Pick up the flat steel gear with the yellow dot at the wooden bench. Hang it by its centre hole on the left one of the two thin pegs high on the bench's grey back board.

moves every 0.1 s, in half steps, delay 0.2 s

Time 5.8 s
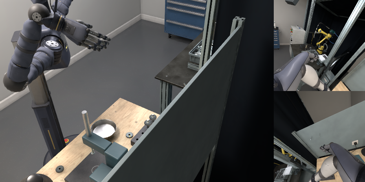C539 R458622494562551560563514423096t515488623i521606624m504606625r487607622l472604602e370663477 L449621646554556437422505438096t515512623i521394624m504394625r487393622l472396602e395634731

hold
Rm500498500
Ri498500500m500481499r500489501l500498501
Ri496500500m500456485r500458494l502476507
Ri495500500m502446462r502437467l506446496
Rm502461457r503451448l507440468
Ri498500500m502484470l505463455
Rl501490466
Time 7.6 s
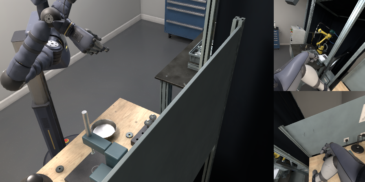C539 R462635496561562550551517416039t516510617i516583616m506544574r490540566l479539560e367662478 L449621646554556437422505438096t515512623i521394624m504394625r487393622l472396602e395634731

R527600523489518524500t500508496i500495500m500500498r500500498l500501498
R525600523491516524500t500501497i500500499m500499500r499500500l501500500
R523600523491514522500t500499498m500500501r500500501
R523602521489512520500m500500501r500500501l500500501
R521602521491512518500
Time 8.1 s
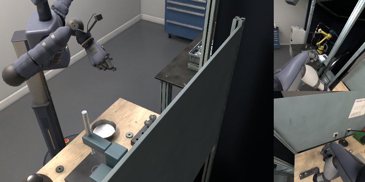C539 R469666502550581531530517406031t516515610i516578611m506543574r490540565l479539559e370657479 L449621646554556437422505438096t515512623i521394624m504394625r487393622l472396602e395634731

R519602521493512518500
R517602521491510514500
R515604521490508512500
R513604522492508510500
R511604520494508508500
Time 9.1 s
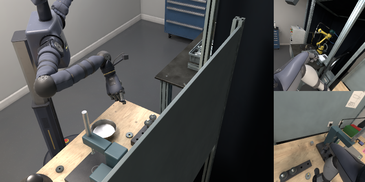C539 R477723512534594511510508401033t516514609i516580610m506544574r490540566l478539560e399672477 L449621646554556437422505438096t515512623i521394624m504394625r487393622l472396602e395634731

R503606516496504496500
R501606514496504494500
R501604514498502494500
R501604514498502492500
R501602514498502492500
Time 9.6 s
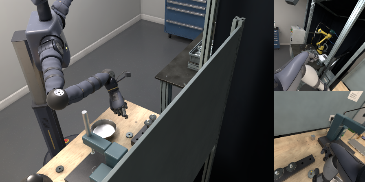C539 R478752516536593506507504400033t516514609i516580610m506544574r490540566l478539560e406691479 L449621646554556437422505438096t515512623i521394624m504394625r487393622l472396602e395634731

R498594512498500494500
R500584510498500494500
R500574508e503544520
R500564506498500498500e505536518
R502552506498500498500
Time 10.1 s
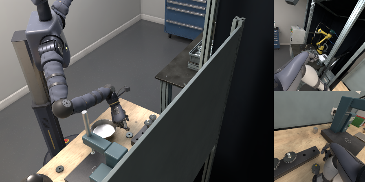C539 R478778520542591504507501400033t516514609i516580610m506544574r490540566l478539560e407709485 L449621646554556437422505438096t515512623i521394624m504394625r487393622l472396602e395634731

R502542504
R502532502
R500522502
R498512502
hold
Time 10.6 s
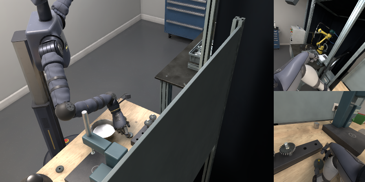C539 R479790521543590503507500400033t516514609i516580610m506544574r490540566l478539560e407717489 L449621646554556437422505438096t515512623i521394624m504394625r487393622l472396602e395634731

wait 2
R502502500
R502506498
R500508498
R498510498
R500510498498500502500
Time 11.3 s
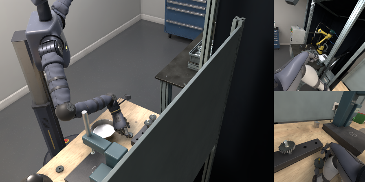C539 R479791521543590503507500400033t516514609i516580610m506544574r490540566l478539560e407719490 L449621646554556437422505438096t515512623i521394624m504394625r487393622l472396602e395634731

R500510500
R500510500
R500510500
R500510500
R500510500
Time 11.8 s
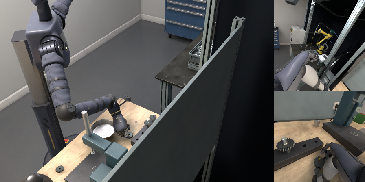C539 R479794520542591502507500400033t516514609i516580610m506544574r490540566l478539560e407720491 L449621646554556437422505438096t515512623i521394624m504394625r487393622l472396602e395634731

R500510500
R500510500
R500510500
R500510500
R498510500
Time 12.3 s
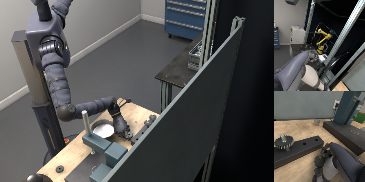C539 R479797520542591502507500400033t516514609i516580610m506544574r490540566l478539560e407722492 L449621646554556437422505438096t515512623i521394624m504394625r487393622l472396602e395634731

R500500500
R500498500t499499501
hold
hold
hold
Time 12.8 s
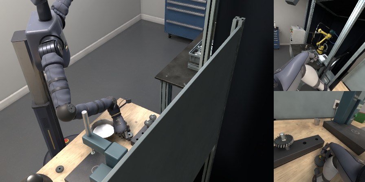C539 R479798520542591502507500400033t516514609i516580610m506544574r490540566l478539560e407722492 L449621646554556437422505438096t515512623i521394624m504394625r487393622l472396602e395634731

hold
R500502500t501505497i501495497
R500504500
Rt501505497
R500502500t500505499i500495500
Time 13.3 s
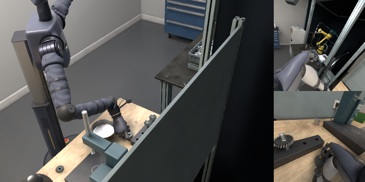C539 R479798520542591502507500400034t515513609i516580610m506544574r490540566l478539560e407722492 L449621646554556437422505438096t515512623i521394624m504394625r487393622l472396602e395634731

hold
R498502502t501503500i500500501
Rt500501500i500498499m500500499r500500499
Rt500504499i501494498m500500497r500500497l501500497
R500500500t500507498i502490496
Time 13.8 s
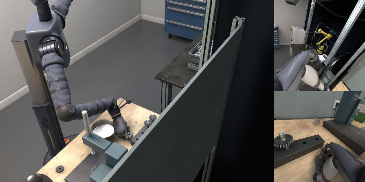C539 R479799520542591502507499400024t516520606i516574608m506544574r490540566l478539560e407723492 L449621646554556437422505438096t515512623i521394624m504394625r487393622l472396602e395634731

R500498500i501492497m500500497r500500497
R500490500t500509498i501491497m500500497r500500497l501500497
R500480498t501509498m500500497r500500497
R500470498m500500497r500500497l500500498
R500460500m500500497r500500497l500500498
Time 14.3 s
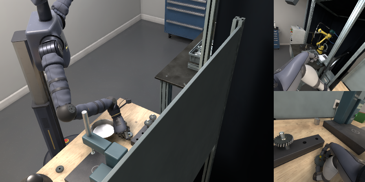C539 R479798520542591502507500400023t516521606i517573607m506544570r490540562l479539556e407722492 L449621646554556437422505438096t515512623i521394624m504394625r487393622l472396602e395634731

R500454500
R500454500m500500497r500501498l500501498
R500460500
R500466502
R500472500m500501498r499501499l500501499
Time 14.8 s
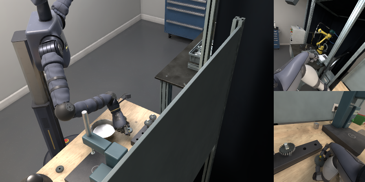C539 R479789520542591502507500400022t517521606i517573607m506544566r490540558l479539553e407717489 L449621646554556437422505438096t515512623i521394624m504394625r487393622l472396602e395634731

R500480500
R500490500
R500496500r500501499l500501499
hold
hold
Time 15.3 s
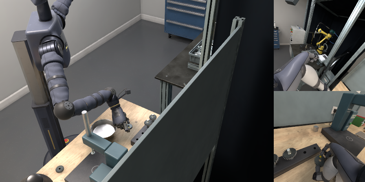C539 R479781520542591502507500400023t517521606i517573607m506545563r490541557l478541551e407714487 L449621646554556437422505438096t515512623i521394624m504394625r487393622l472396602e395634731

R502482500498498496500
R504460498496494494500
R510442492494488492500
R516430487492486490500e501448478
R521418483490484490500
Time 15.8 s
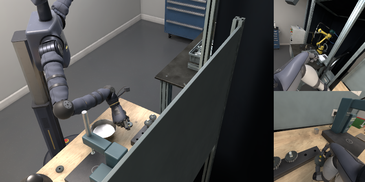C539 R479777520544590502509498400023t517521606i517573607m506545563r490542556l478542551e407712486 L449621646554556437422505438096t515512623i521394624m504394625r487393622l472396602e395634731

R529410481490484490500
R535404477488484488500
R539402475488482488500
R541404472488482490500
R543404470488484490500
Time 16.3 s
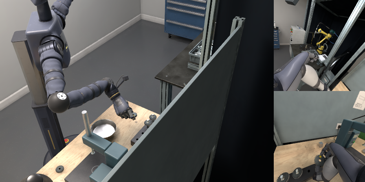C539 R487752514553585500524485404023t517521606i517573607m506545563r490542556l478542551e406697480 L449621646554556437422505438096t515512623i521394624m504394625r487393622l472396602e395634731

R545406470488486488500
R547406470488486488500
R547408470488486490500
R547408468486486491500
R547408468486486489500
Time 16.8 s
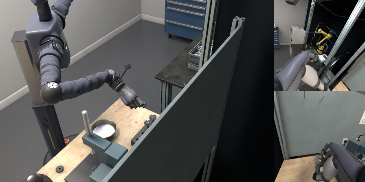C539 R499729507560580499534473410023t517521606i517573607m506545563r490542556l478542551e403681477 L449621646554556437422505438096t515512623i521394624m504394625r487393622l472396602e395634731

R549408468488488488500
R551408468488488488500
R551410468486488489500
R551412468486488489500
R553412470486488489500
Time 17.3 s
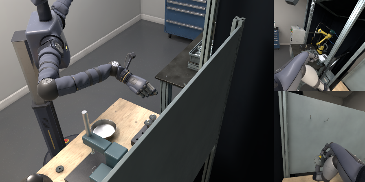C539 R514701497568573497543457420023t517521607i517573607m506545563r490542556l478542551e401676477 L449621646554556437422505438096t515512623i521394624m504394625r487393622l472396602e395634731

R553412468486490489500
R555414468486490489500e543542514
R555416468483490487500
R553418470483490487500
R549428472485492487500
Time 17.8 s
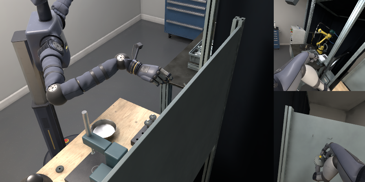C539 R529677488575566495546443432023t517521607i517573607m506545563r490542556l478542551e408684479 L449621645554556437422505438096t515512623i521394624m504394625r487393622l472396602e395634731

R547438474486494489500
R541448476488494488500
R535458479490494488500
R529468481492496490500
R523476485494498492500t499509497i501491498r500501500
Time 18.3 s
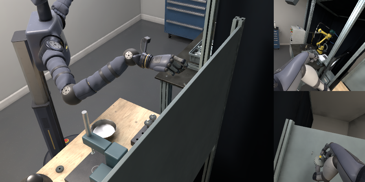C539 R542659480582557493544430444023t517521607i517573607m506545563r490542556l478542551e422690485 L449621646554556437422505438096t515512623i521394624m504394625r487393622l472396602e395634731

R518482489496500494500
R512490494496500496500
R506494498
hold
hold
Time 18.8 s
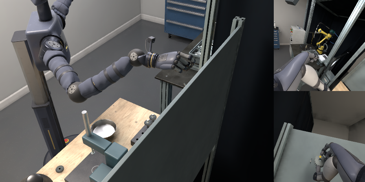C539 R547654477585553491541425448023t515521606i517573608m506545563r490543556l478542551e428690489 L449621646554556437422505438096t515512623i521394624m504394625r487393622l472396602e395634731

hold
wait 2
R502500504
R504500508500498500500
R506498510502498500500
R506498510
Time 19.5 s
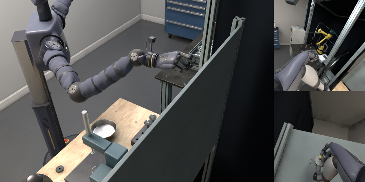C539 R547654477585552491541425448023t515521606i517573608m506545563r490543556l478542551e428690489 L449621646554556437422505438096t515512623i521394624m504394625r487393622l472396602e395634731

R506500510
R506500510502498500500
R506498508
R506500508
R506500508502498500500
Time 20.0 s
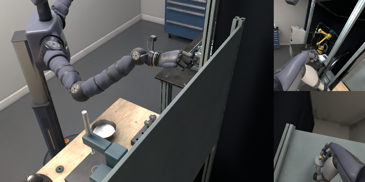C539 R550654480585552493542426448023t515521606i517573608m506545563r490543556l478542551e430691491 L449621646554556437422505438096t515512623i521394624m504394625r487393622l472396602e395634731

R508500508
R508500506
R508502506500500502500t502509497
R508504506
R508506504502500500500
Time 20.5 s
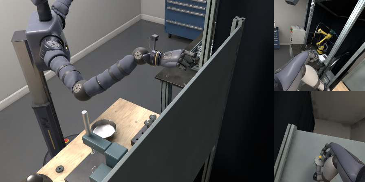C539 R552654481585553495542426447023t515521606i517573608m506545563r490543556l478542551e432691492 L449621646554556437422505438096t515512623i521394624m504394625r487393622l472396602e395634731

R508506502
R508506500
R508506498
R506506498
R506506498
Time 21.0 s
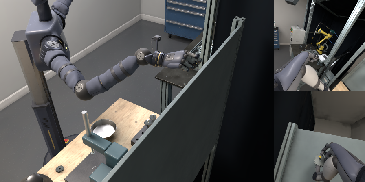C539 R554656482585553495543427447023t517521606i517573608m506545563r490543556l478542551e434691494 L449621646554556437422505438096t515512623i521394624m504394625r487393622l472396602e395634731

R506506498
R506506496
R506508496
R506508496
R506506496
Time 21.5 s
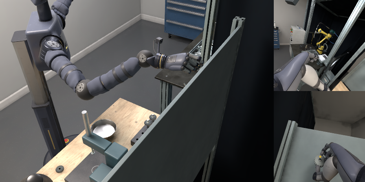C539 R556658481585553495543427447023t517521606i517573608m506545563r490543556l478542551e435692495 L449621646554556437422505438096t515512623i521394624m504394625r487393622l472396602e395634731

R504506496
R504506496498500498500
R502504498496500494500
R500500500494500492500
R500502500492500488500
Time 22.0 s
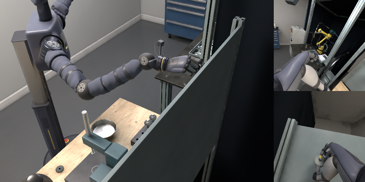C539 R558660480585552495542426448023t517521606i517573608m506545563r490543556l478542551e436692496 L449621646554556437422505438096t515512623i521394624m504394625r487393622l472396602e395634731

R500502500489500484500
R502504500487500480500
R504502500485500477500
R504502498483500475500
R504502498483500475500
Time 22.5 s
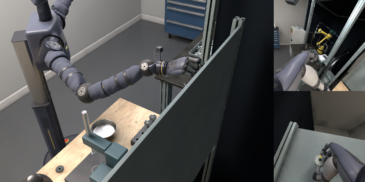C539 R558660479591541491533417454023t517521606i517573608m506545563r490543556l478542551e435698496 L449621646554556437422505438096t515512623i521394624m504394625r487393622l472396602e395634731

R504504498483500477500
R502504498485500479500
R502504498487500480500
R502502500489500482500
R502500500491502486500
